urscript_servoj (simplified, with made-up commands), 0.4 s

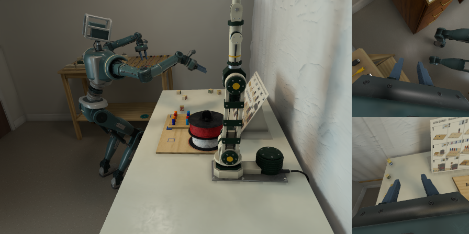R joints 84 86 -74 96 -137 62 56, 523 -620 245, 67 -55 -50, -63 -78 1, 56. L joints 94 44 -76 88 -74 92 -42, 503 167 212, 1 -34 -94, -100 0 -1, 36. Torso joints 298. Base. Camera -740 -1983 786, 53 73 -44, 79 -61 -6
right: servoj([1.4723, 1.5058, -1.2913, 1.6783, -2.3905, 1.0877, 0.9856])
right: rq_move(126)
left: servoj([1.6480, 0.7599, -1.3232, 1.5390, -1.2845, 1.6119, -0.7389])
left: rq_move(171)
set_torso([0.298])
set_base([0.000, 0.000, 0.0000])

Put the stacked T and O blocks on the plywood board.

right: servoj([1.4719, 1.5068, -1.2916, 1.6776, -2.3889, 1.0850, 0.9847])
left: servoj([1.6487, 0.7584, -1.3238, 1.5385, -1.2851, 1.6128, -0.7379])
set_base([0.000, 0.012, 0.0250])
